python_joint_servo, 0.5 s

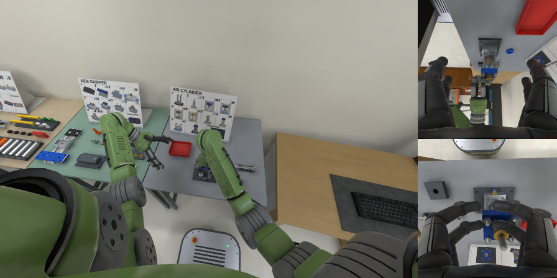R joints -37 1 34 80 117 152 64, 417 58 149, 0 1 -100, 0 100 1, 15, tips 18 -16 131, 18 15 131, -18 15 131, -18 -15 130. L joints 34 -11 73 37 142 165 -96, 449 281 201, 0 -65 -76, 100 0 0, 126, tips 18 74 147, 18 -74 147, -18 -74 147, -18 74 147. Torso joints 827. Base. Camera 106 13 844, 58 8 -81, 14 -99 0
right.servo_j([-0.647, 0.011, 0.593, 1.395, 2.042, 2.648, 1.117])
right.gripper.move(0.015)
right.move_thumb(0.018, -0.016, 0.131)
right.move_index(0.018, 0.015, 0.131)
right.move_middle(-0.018, 0.015, 0.131)
right.move_ring(-0.018, -0.015, 0.130)
left.servo_j([0.585, -0.188, 1.278, 0.640, 2.481, 2.881, -1.683])
left.gripper.move(0.126)
left.move_thumb(0.018, 0.074, 0.147)
left.move_index(0.018, -0.074, 0.147)
left.move_middle(-0.018, -0.074, 0.147)
left.move_ring(-0.018, 0.074, 0.147)
torso.move(0.827)
base.move(0.000, 0.000, 0.000)

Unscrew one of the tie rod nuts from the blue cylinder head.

right.servo_j([-0.647, 0.010, 0.595, 1.393, 2.040, 2.649, 1.112])
right.gripper.move(0.000)
right.move_thumb(0.018, -0.009, 0.128)
right.move_index(0.018, 0.007, 0.127)
right.move_middle(-0.018, 0.007, 0.127)
right.move_ring(-0.018, -0.007, 0.126)
